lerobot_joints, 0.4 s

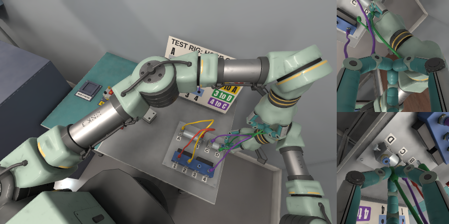R joints 84 25 -86 61 -107 104 58, 587 -132 113, -18 31 -93, -54 76 36, 8, tips 0 -12 145, 11 6 146, -11 6 146. L joints 107 -8 -84 47 -107 102 24, 584 -149 342, 11 -32 -94, 99 -1 12, 1, tips 0 8 134, 8 -3 135, -8 -5 134. Torso joints 383. Base. Camera 223 -6 765, 41 25 -88, 65 -76 9
{"right_j1.pos": 83.7, "right_j2.pos": 25.1, "right_j3.pos": -86.4, "right_j4.pos": 61.4, "right_j5.pos": -107.0, "right_j6.pos": 103.6, "right_j7.pos": 57.8, "right_grip.pos": 6, "right_thumb_x.pos": 0.0, "right_thumb_y.pos": -11.6, "right_thumb_z.pos": 145.1, "right_index_x.pos": 11.0, "right_index_y.pos": 5.9, "right_index_z.pos": 145.5, "right_middle_x.pos": -10.5, "right_middle_y.pos": 5.8, "right_middle_z.pos": 145.8, "left_j1.pos": 107.3, "left_j2.pos": -7.9, "left_j3.pos": -83.9, "left_j4.pos": 47.2, "left_j5.pos": -107.0, "left_j6.pos": 102.1, "left_j7.pos": 24.4, "left_grip.pos": 1, "left_thumb_x.pos": 0.0, "left_thumb_y.pos": 7.9, "left_thumb_z.pos": 133.5, "left_index_x.pos": 7.8, "left_index_y.pos": -3.3, "left_index_z.pos": 135.1, "left_middle_x.pos": -8.0, "left_middle_y.pos": -4.8, "left_middle_z.pos": 134.4, "t1.pos": 382.8, "forward.pos": 0.0, "left.pos": 0.0, "turn_left.pos": 0.0}

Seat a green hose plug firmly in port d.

{"right_j1.pos": 83.6, "right_j2.pos": 24.5, "right_j3.pos": -86.7, "right_j4.pos": 62.2, "right_j5.pos": -108.2, "right_j6.pos": 102.5, "right_j7.pos": 59.7, "right_grip.pos": 0, "right_thumb_x.pos": 0.0, "right_thumb_y.pos": 0.0, "right_thumb_z.pos": 138.4, "right_index_x.pos": -8.3, "right_index_y.pos": -4.4, "right_index_z.pos": 133.6, "right_middle_x.pos": 8.6, "right_middle_y.pos": -4.3, "right_middle_z.pos": 133.8, "left_j1.pos": 105.0, "left_j2.pos": -3.6, "left_j3.pos": -83.6, "left_j4.pos": 56.6, "left_j5.pos": -108.2, "left_j6.pos": 99.6, "left_j7.pos": 30.2, "left_grip.pos": 0, "left_thumb_x.pos": 0.0, "left_thumb_y.pos": -1.1, "left_thumb_z.pos": 126.5, "left_index_x.pos": -7.4, "left_index_y.pos": 4.1, "left_index_z.pos": 122.3, "left_middle_x.pos": 6.1, "left_middle_y.pos": 3.0, "left_middle_z.pos": 123.4, "t1.pos": 382.8, "forward.pos": -0.1, "left.pos": 0.0, "turn_left.pos": 0.0}
